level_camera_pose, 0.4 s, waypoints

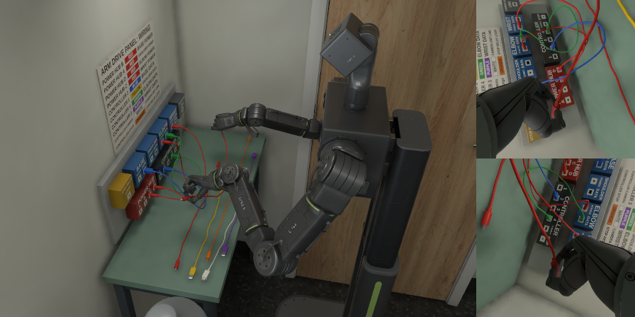R -83 955 1496, -39 52 76, -89 0 -45, 3, tips 15 28 90, 15 49 92, 6 37 53, -8 36 48, -18 35 43. L -173 967 1065, -69 61 -39, 49 0 -87, 3, tips 14 -28 90, 15 -49 91, 5 -37 54, -8 -35 49, -18 -34 44. Base. Camera 1975, 0 60 80, 100 0 0
R479739624461552576411500455003t500500500i500500500m500500500r500500500l500500500 L457742516431561461549500413003t500500500i500500500m500500500r500500500l500500500 B500500500

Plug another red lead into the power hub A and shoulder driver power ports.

R469735595447547571420499440000t501508496i501493496 L449742507421557477528500404000t501494497i501504498m500499498r500499499
